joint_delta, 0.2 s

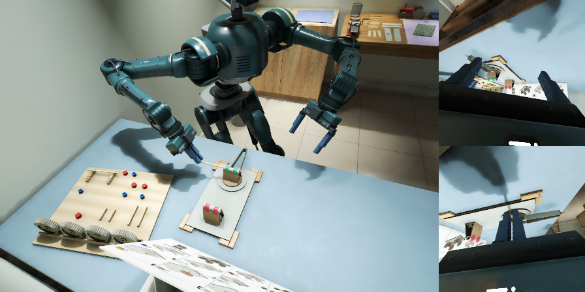R joints 88 128 -100 136 97 -50 -27, 270 -409 78, 48 26 -84, -48 88 0, 5. L joints 85 11 -82 76 104 -68 -40, 485 -107 127, -10 -56 -82, 98 -18 0, 110. Torso joints 345. Base. Camera 825 -676 712, -61 40 -69, 61 79 -9

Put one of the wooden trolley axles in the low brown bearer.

R499489501499494503512495
